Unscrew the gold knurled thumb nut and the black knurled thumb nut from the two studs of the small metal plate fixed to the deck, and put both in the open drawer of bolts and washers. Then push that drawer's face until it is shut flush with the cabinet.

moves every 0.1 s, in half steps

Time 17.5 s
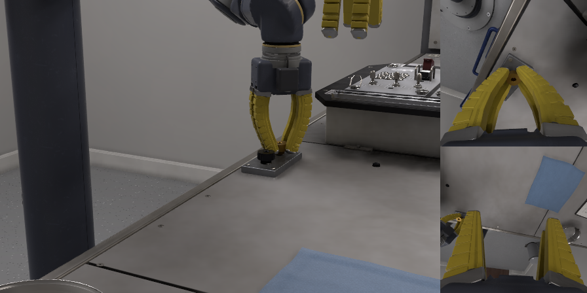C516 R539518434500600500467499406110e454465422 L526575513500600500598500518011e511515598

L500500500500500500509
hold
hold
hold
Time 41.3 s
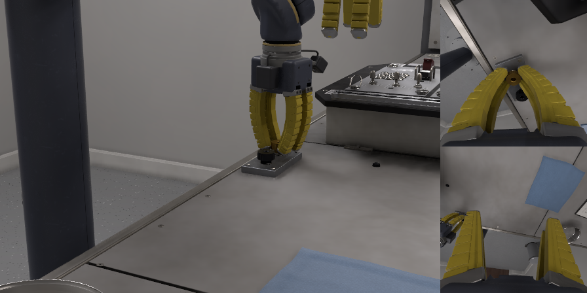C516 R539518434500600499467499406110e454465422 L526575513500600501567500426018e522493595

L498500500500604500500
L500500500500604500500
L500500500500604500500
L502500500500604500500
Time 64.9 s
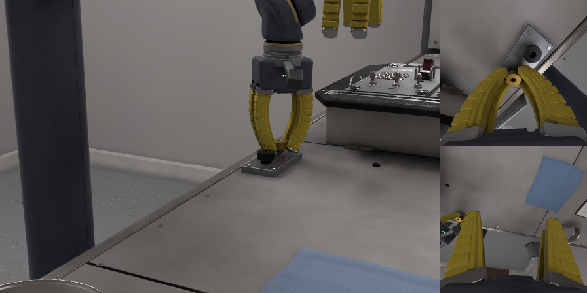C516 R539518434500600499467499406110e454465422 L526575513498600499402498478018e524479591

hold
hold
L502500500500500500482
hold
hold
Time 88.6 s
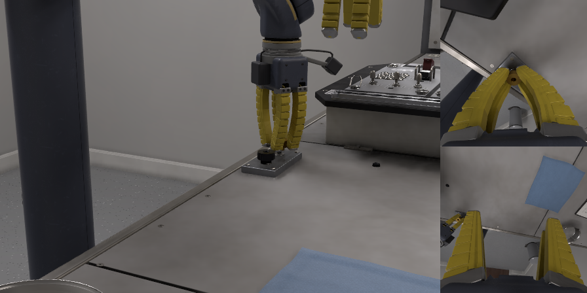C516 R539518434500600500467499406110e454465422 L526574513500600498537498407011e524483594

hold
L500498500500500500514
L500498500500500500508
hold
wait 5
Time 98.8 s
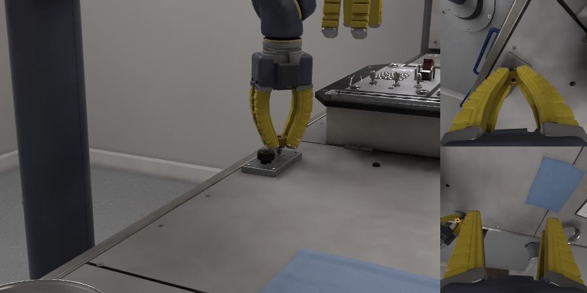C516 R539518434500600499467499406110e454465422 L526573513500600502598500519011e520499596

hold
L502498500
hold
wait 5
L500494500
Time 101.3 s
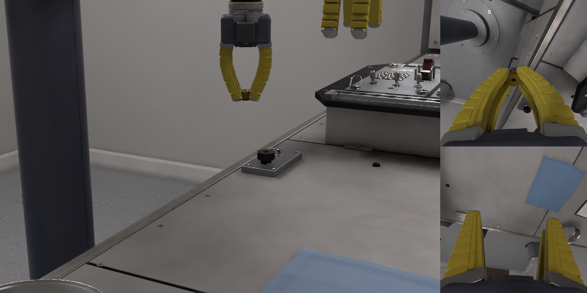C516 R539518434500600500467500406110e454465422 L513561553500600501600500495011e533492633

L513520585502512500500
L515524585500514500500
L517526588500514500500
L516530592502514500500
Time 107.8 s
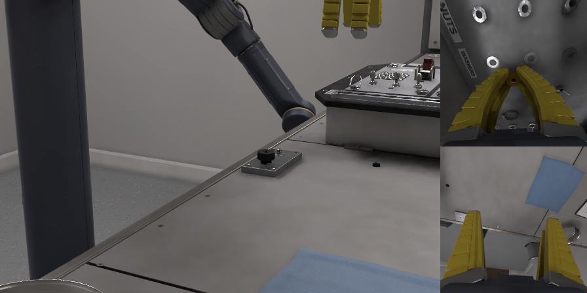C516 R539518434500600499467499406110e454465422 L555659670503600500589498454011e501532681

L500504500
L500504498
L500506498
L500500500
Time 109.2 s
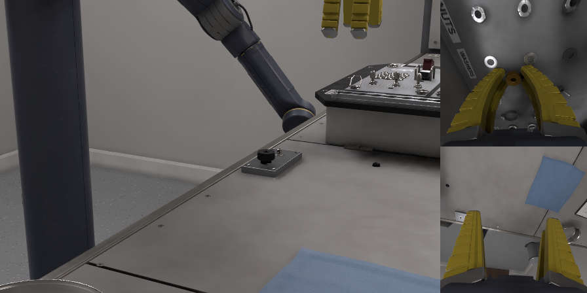C516 R539518434500600500467499406110e454465422 L555659670503600500589498454029e501532680

hold
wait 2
L500498500
L500494500
L500486500
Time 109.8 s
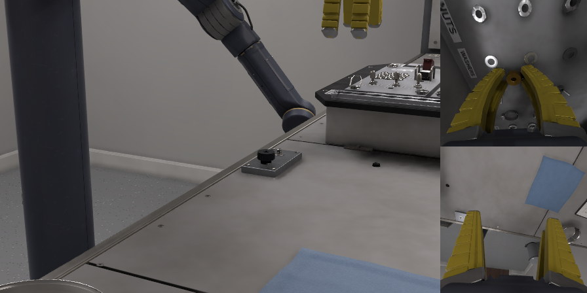C516 R539518434500600500467499406110e454465422 L555659670503600500589498454029e501532681

L500480502
L500474502
L500468500
L500460500
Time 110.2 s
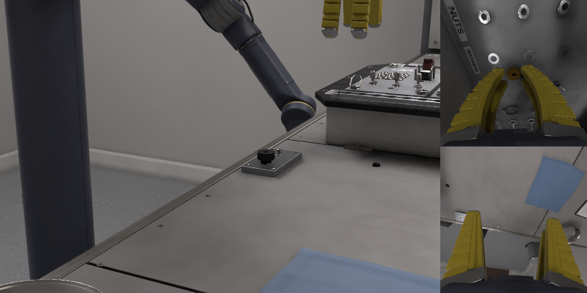C516 R539518434500600500467500406110e454465422 L555653671503600501589498454029e502527688

L502454498
L500448498
L500442498
L496438497
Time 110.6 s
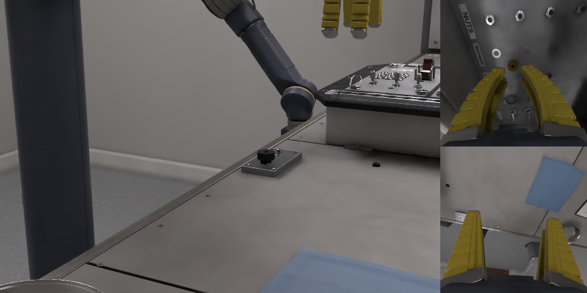C516 R539518434500600500467500406110e454465422 L555643670503600501589497454029e504518697

L494434497
L491430495500504502500
L489428490500508502500
L490428486500512502500
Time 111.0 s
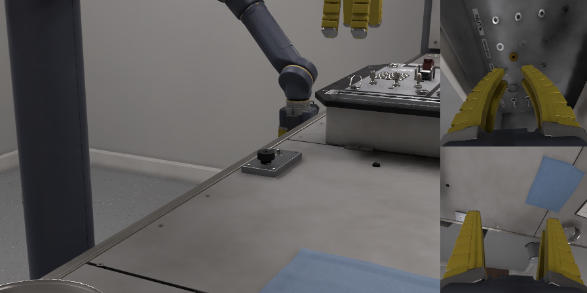C516 R539518434500600500467500406110e454465422 L554628669503600501587497451029e504508706

L492430487500516502500
L492434485500524502500e509450524
L491438480500530502500e509450520
L489442480500536502500e507456517
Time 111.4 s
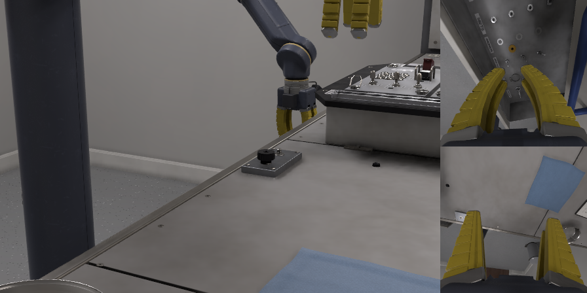C516 R539518434500600500467500406110e454465422 L552614666503600500579498438029e505498712

L485446477500538502500e506460515
L480450473500540500500e506464511
L476452462500540500500e509466505
L470454457500538502500
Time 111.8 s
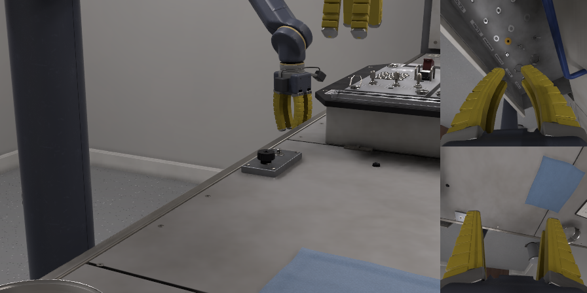C516 R539518434500600500467499406110e454465422 L548603660503600499558497419029e506490715

L469454453500538502500
L467456448500538502500
L464458442500540502500
L465460438500540502500
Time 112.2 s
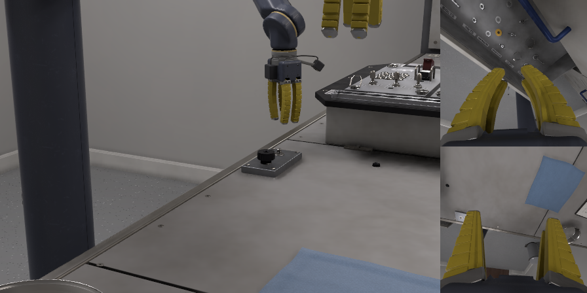C516 R539518434500600499467499406110e454465422 L541594649503600498534498406029e509485714

L463460436500540500500e528476474
L465462436500538500500e531476468
L466464434500538502500
L466466430500538502500
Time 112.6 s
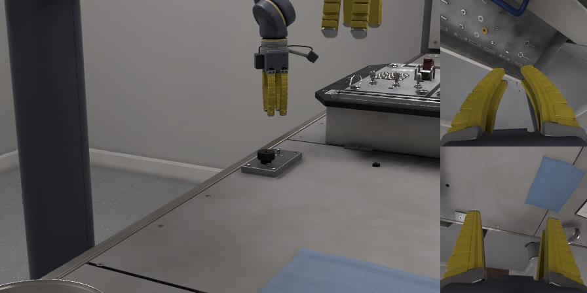C516 R539518434500600499467499406110e454465422 L534586636502600498506498400029e515480708

L467468428500538502500
L467470428500540500500
L469472426500540500500e540482439
L475472427500540500500e540478437
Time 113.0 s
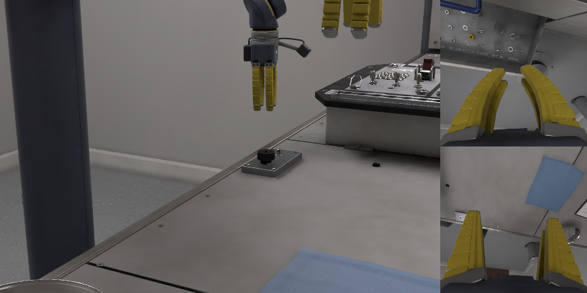C516 R539518434500600499467499406110e454465422 L527580621502600497478498403029e523477697

L482474431500538502500e536478437
L488478435500538502500e532480438
L490480436500538502500e530480436
L490478434500540500500
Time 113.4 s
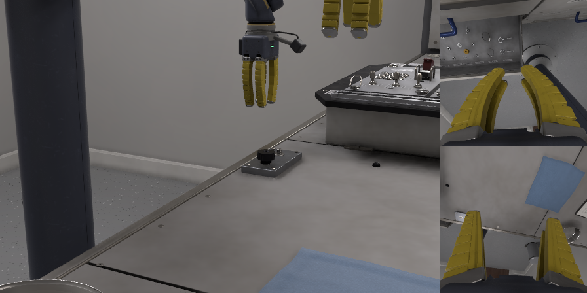C516 R539518434500600499467499406110e454465422 L524575607500600497452498413029e530473684

L488476433498538500500
L488476431498538500500
L488476431500538500500
L491476430500540500500
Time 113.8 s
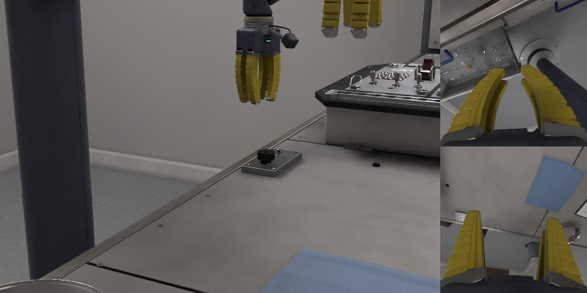C516 R539518434500600499467499406110e454465422 L521570593500600497429498429029e535469669

L491476430500540500500
L487480427498540500500e514476421
L487482425498538500500
L489482425500538500500
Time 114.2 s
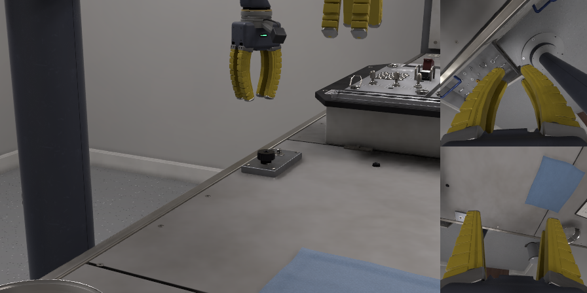C516 R539518434500600499467499406110e454465422 L519566578499600496412498452029e538464653

L489482427500538500500
L491484426498538500500
L491488426498540500500
L491490426500540500500
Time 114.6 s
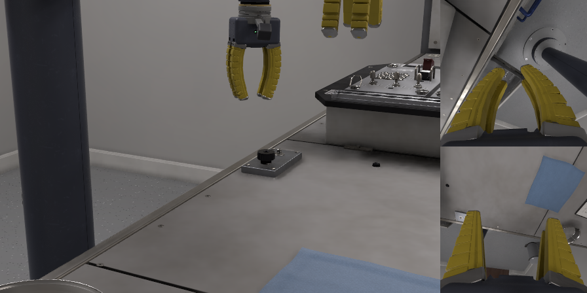C516 R539518434500600499467499406110e454465422 L517562563498600497402498479029e539460637

L489490425500538500500
L491488426498538500500
L491488428498538498500
L493492428498540498500
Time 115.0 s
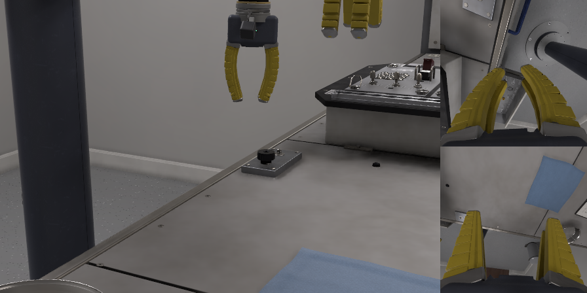C516 R539518434500600499467499406110e454465422 L515560547498600497400498506029e537458621

L491498430498540500500
L495502430498538500500
L496504431500538498500
L503504430500538498500
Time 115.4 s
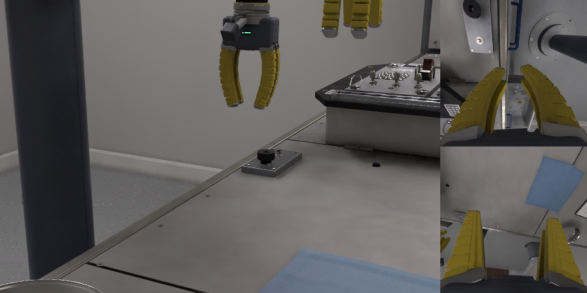C516 R539518434500600499467499406110e454465422 L513560533498600497406499534029e533458607

L506504432498538498500
L510506433498538500500
L512508435498540498500
L514510437498540498500
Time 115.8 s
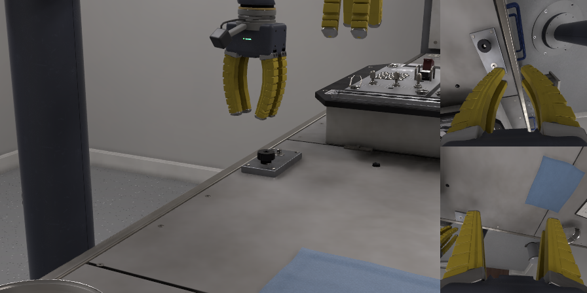C516 R539518434500600499467499406110e454465422 L515562519497600498419499559029e528460595

L513510441498540498500e476524456
L512510447498538498500e477534462
L514510451498538498500e477530466
L512510459500536498500e479530468
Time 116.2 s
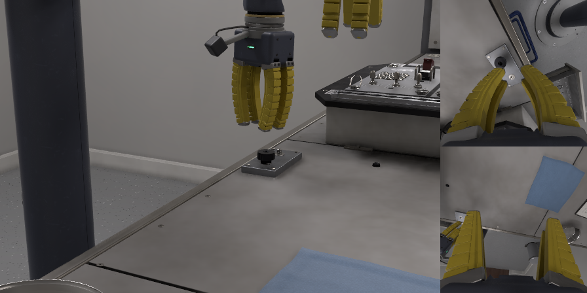C516 R539518434500600499467499406110e454465422 L518564507498600498439500579029e523466586

L512508463500534498500e482530475
L507506471500528498500e483524479
L506504477498522498500e487512482
L502504484498514500500
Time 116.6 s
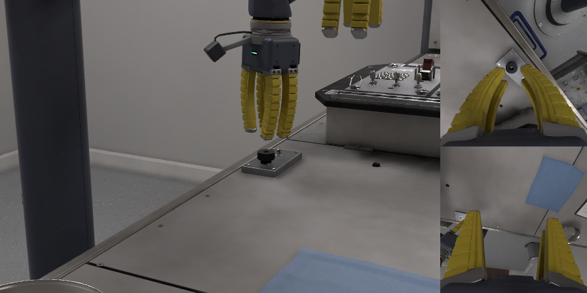C516 R539518434500600499467499406110e454465422 L519565501498600499457500590029e519471581

L503502490500508500500
hold
L500500498
hold
hold
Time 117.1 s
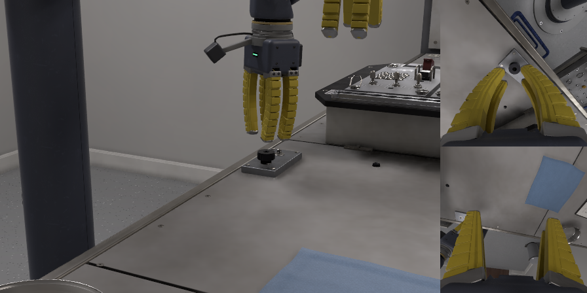C516 R539518434500600500467499406110e454465422 L520565500498600499460500592029e518471579

hold
L500504500
L500508502498500498500
L500510502
L500512502
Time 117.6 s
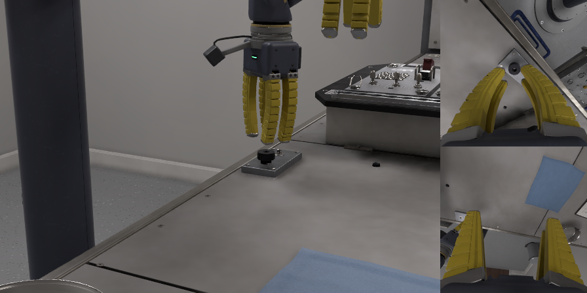C516 R539518434500600499467499406110e454465422 L520567500499600498460501592029e518472580

L498512502e501518506
L498512502498500500500e503522509
L500512502e503518509
L500512500498500498500e501514504
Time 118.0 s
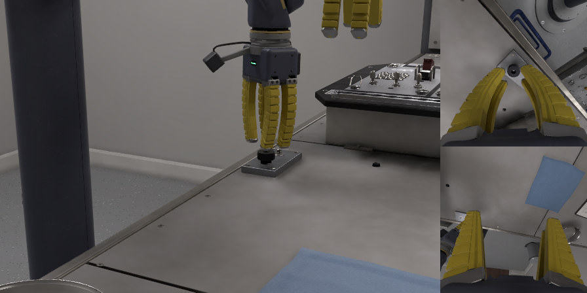C516 R539518434500600499467499406110e454465422 L520569500499600497460502592029e518475581

L498512500e500514502
L498512500
L500512500
L502512500
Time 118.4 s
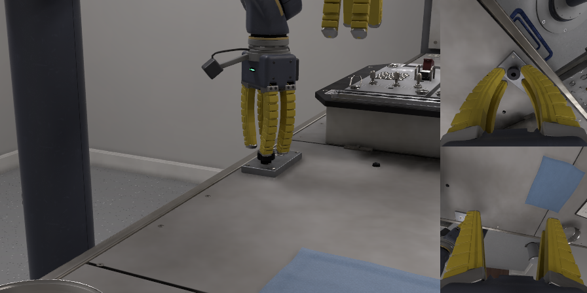C516 R539518434500600499467499406110e454465422 L519572500500600497460503592029e518478581

L502512500
L500512502
L500512502
L500512502
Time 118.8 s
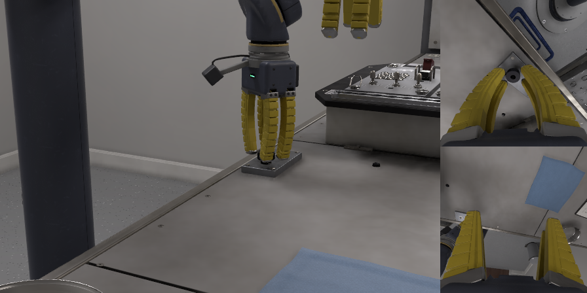C516 R539518434500600499467499406110e454465422 L520574501500600497460503592029e517480581

L500512500
L500512500
L500510500
hold
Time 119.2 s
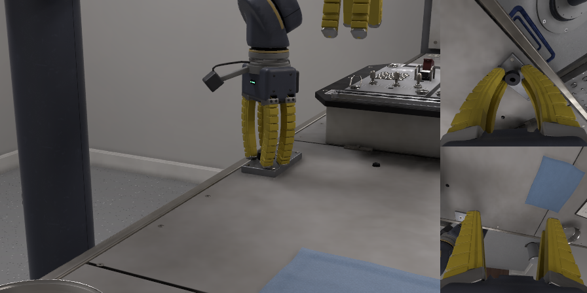C516 R539518434500600499467499406110e454465422 L520576501500600497460502592029e517481581

hold
L500500498498500500491
L501498496
L501498496
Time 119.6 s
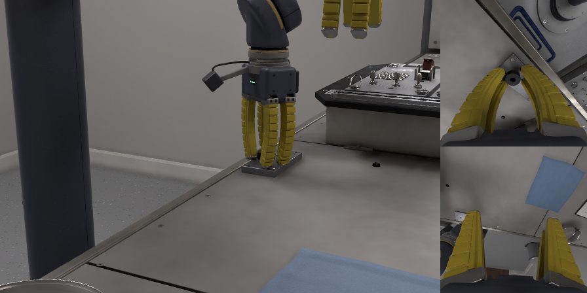C516 R539518434500600499467499406110e454465422 L520576500500600497460503592027e517481581

hold
hold
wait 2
L502500500500500500478
hold
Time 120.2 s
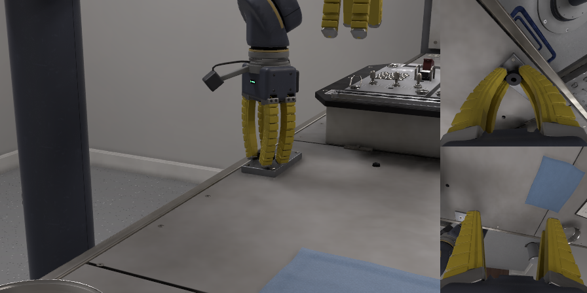C516 R539518434500600499467499406110e454465422 L520576500500600496460503592022e517481581

L500500500
hold
hold
hold
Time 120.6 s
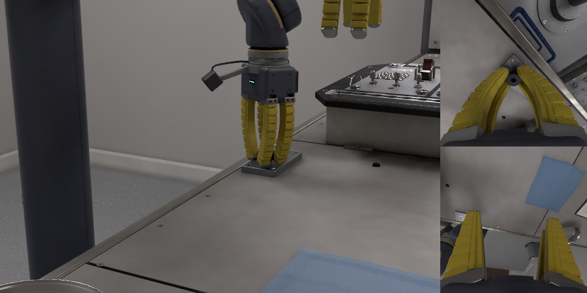C516 R539518434500600499467499406110e454465422 L519576500500600496460503592013e517481581

hold
L502500500
hold
hold
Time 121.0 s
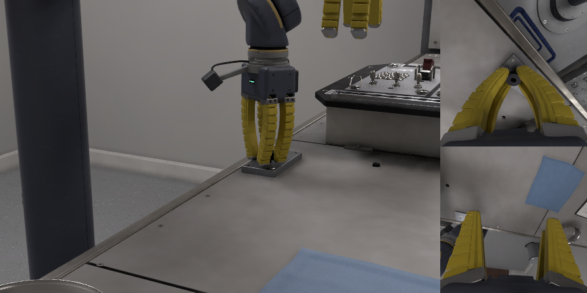C516 R539518434500600499467499406110e454465422 L519576500500600496460503592012e517481581

L502500500500500500500
hold
hold
L502500500500498500500
L500500500500482500500
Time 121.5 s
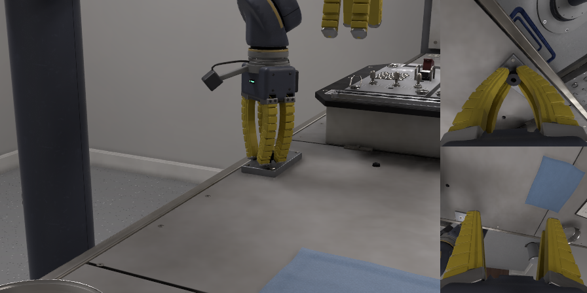C516 R539518434500600499467499406110e454465422 L519576500500600497460503592011e517481581

L500500500500466500500
L500500500500458500500
L500500500500456502500
L500500500500456502500
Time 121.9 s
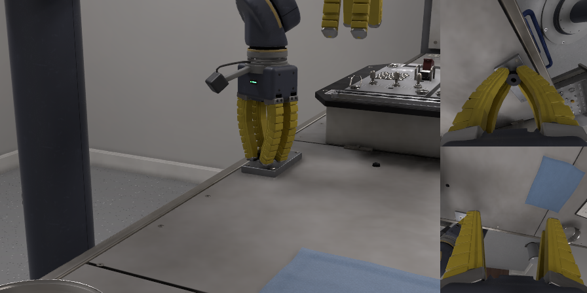C516 R539518434500600500467499406110e454465422 L519576500500600497437503578011e517482581

L500500500500456502500
L500500500500456502500
L500500500500458502500
L500500500500458502500
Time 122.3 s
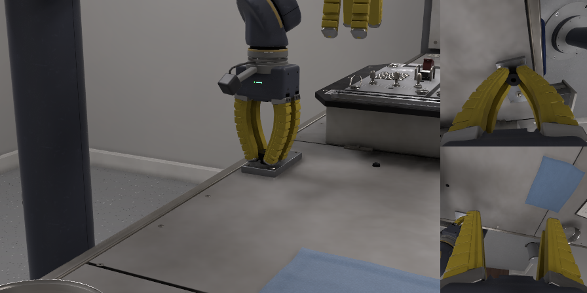C516 R539518434500600500467499406110e454465422 L519576500500600497416502555011e517483582

L500500500500458502500
L500500500500456502500
L500500500502458502500
L500500500502458502500
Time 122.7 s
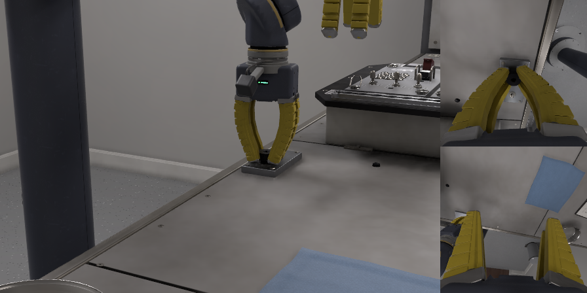C516 R539518434500600500467499406110e454465422 L519576500500600497404501527011e517484582

L500500500500466500500
hold
hold
hold
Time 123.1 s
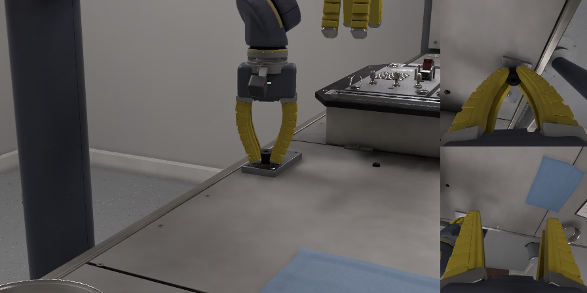C516 R539518434500600500467499406110e454465422 L519576500500600497401501512011e517485582

L500500500500478502500
L500500500500438502500
L500500500500408502500
L500500500499398504500
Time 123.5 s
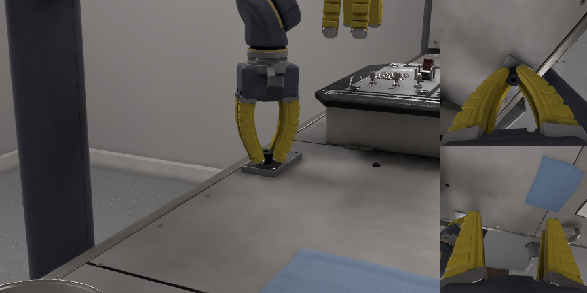C516 R539518434500600500467499406110e454465422 L519576500500600497403500475011e517486583

L500500500499396504500
L500500500499396504500
L500500500499396504500
L500500500499396504500
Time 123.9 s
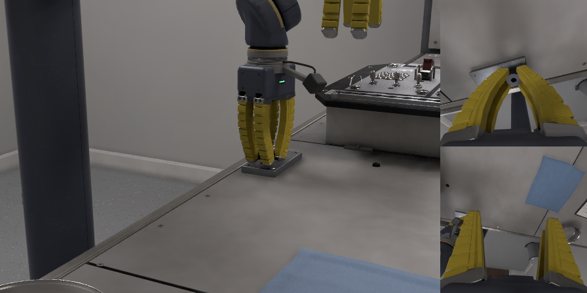C516 R539518434500600500467500406110e454465422 L519576500500600497446497416011e516490584

L500500500499396504500
L500500500499396504500
L500500500499396504500
L500500500499396504500
